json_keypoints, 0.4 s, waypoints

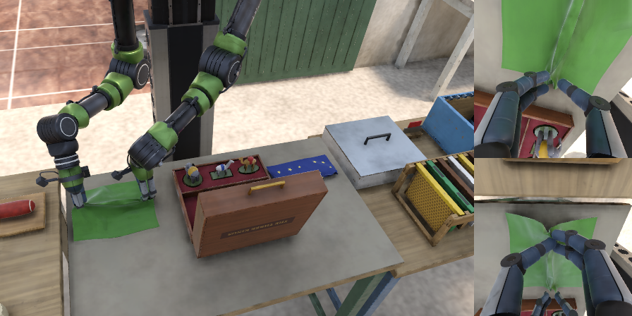R 401 -421 62, -3 0 -100, -99 -10 3, 0, tips 0 -4 141, 12 7 144, -12 6 144. L 401 -239 51, 3 0 -100, -97 -22 -3, 12, tips 0 15 145, 12 -14 146, -12 -13 146. Base. Camera 1184 -293 985, -65 28 -71, 32 94 9
{"right": {"points": [405.3, -421.0, 182.3, 411.4, -419.6, 62.1, 391.5, -421.7, 62.7], "thumb": [0.0, -3.9, 141.0], "index": [11.5, 6.7, 144.2], "middle": [-11.5, 5.9, 143.5]}, "left": {"points": [397.8, -239.1, 171.3, 385.6, -242.3, 50.9, 416.5, -235.2, 51.7], "thumb": [0.0, 15.5, 145.4], "index": [11.5, -13.7, 146.2], "middle": [-11.5, -13.2, 146.5]}, "base": [0.0, 0.0, 0.000]}

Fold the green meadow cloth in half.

{"right": {"points": [405.3, -421.0, 182.3, 411.4, -419.6, 62.0, 391.5, -421.7, 62.7], "thumb": [0.0, 9.1, 134.0], "index": [11.5, -4.4, 139.0], "middle": [-11.5, -4.4, 138.7]}, "left": {"points": [397.3, -244.1, 146.9, 369.4, -251.0, 26.0, 431.8, -236.7, 27.8], "thumb": [0.0, 31.4, 145.8], "index": [11.5, -29.6, 146.9], "middle": [-11.5, -30.0, 146.9]}, "base": [0.1, 0.0, 0.000]}
